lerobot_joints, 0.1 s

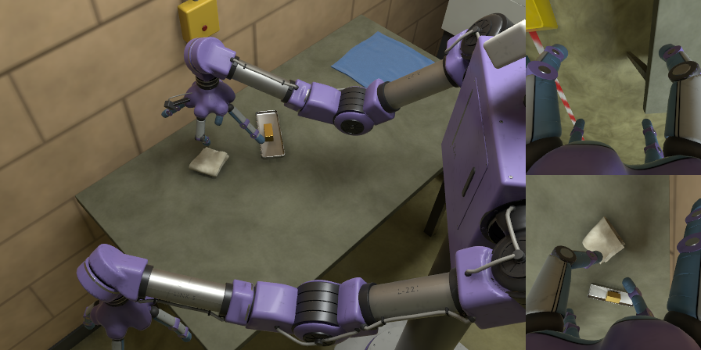R joints 39 9 74 66 -145 158, 683 -332 111, 3 1 -100, -21 -98 -2, 61, tips 0 -40 179, 145 0 159, 0 40 179, -146 0 158. L joints 49 0 55 48 -131 138, 736 258 92, 0 0 -100, 0 -100 0, 195, tips 0 110 179, 110 0 179, 0 -110 179, -110 0 179. Camera 365 681 1244, 11 -61 -79, -99 -14 -3
{"right_j1.pos": 38.7, "right_j2.pos": 8.6, "right_j3.pos": 74.5, "right_j4.pos": 66.0, "right_j5.pos": -145.4, "right_j6.pos": 157.7, "right_grip.pos": 31, "right_thumb_x.pos": 0.0, "right_thumb_y.pos": -40.1, "right_thumb_z.pos": 178.8, "right_index_x.pos": 144.6, "right_index_y.pos": 0.0, "right_index_z.pos": 158.9, "right_middle_x.pos": -0.3, "right_middle_y.pos": 40.2, "right_middle_z.pos": 178.8, "right_ring_x.pos": -145.6, "right_ring_y.pos": 0.0, "right_ring_z.pos": 158.0, "left_j1.pos": 48.8, "left_j2.pos": 0.0, "left_j3.pos": 55.1, "left_j4.pos": 47.6, "left_j5.pos": -130.9, "left_j6.pos": 137.6, "left_grip.pos": 100, "left_thumb_x.pos": 0.0, "left_thumb_y.pos": 109.8, "left_thumb_z.pos": 178.8, "left_index_x.pos": 109.9, "left_index_y.pos": 0.0, "left_index_z.pos": 178.8, "left_middle_x.pos": 0.0, "left_middle_y.pos": -109.9, "left_middle_z.pos": 178.8, "left_ring_x.pos": -109.9, "left_ring_y.pos": 0.0, "left_ring_z.pos": 178.8}

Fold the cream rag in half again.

{"right_j1.pos": 36.0, "right_j2.pos": 9.0, "right_j3.pos": 81.5, "right_j4.pos": 72.3, "right_j5.pos": -149.9, "right_j6.pos": 155.6, "right_grip.pos": 31, "right_thumb_x.pos": 0.0, "right_thumb_y.pos": -40.0, "right_thumb_z.pos": 178.8, "right_index_x.pos": 146.4, "right_index_y.pos": 0.0, "right_index_z.pos": 157.6, "right_middle_x.pos": -0.3, "right_middle_y.pos": 39.9, "right_middle_z.pos": 178.7, "right_ring_x.pos": -146.0, "right_ring_y.pos": 0.0, "right_ring_z.pos": 157.8, "left_j1.pos": 48.8, "left_j2.pos": 0.0, "left_j3.pos": 55.1, "left_j4.pos": 47.5, "left_j5.pos": -130.8, "left_j6.pos": 137.5, "left_grip.pos": 100, "left_thumb_x.pos": 0.0, "left_thumb_y.pos": 109.8, "left_thumb_z.pos": 178.8, "left_index_x.pos": 109.9, "left_index_y.pos": 0.0, "left_index_z.pos": 178.8, "left_middle_x.pos": 0.0, "left_middle_y.pos": -109.9, "left_middle_z.pos": 178.8, "left_ring_x.pos": -109.9, "left_ring_y.pos": 0.0, "left_ring_z.pos": 178.8}
